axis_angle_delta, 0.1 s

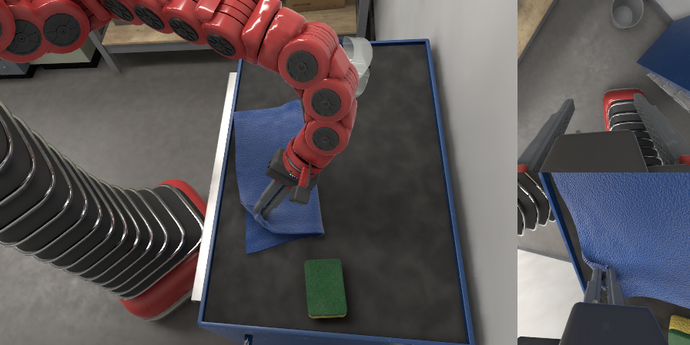R 285 -535 48, -56 20 -81, 42 -77 -48, 5. L 655 168 211, 0 0 -100, 0 -100 0, 80. Camera 173 -816 719, 20 45 -87, 76 -63 -15

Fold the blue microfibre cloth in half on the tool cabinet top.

right position: -0.3 -0.2 1.8; rotation: 0.74 0.40 -0.54 1.0; gripper: 0.7
left position: 0.0 0.0 0.0; rotation: -0.53 -0.84 -0.10 0.1
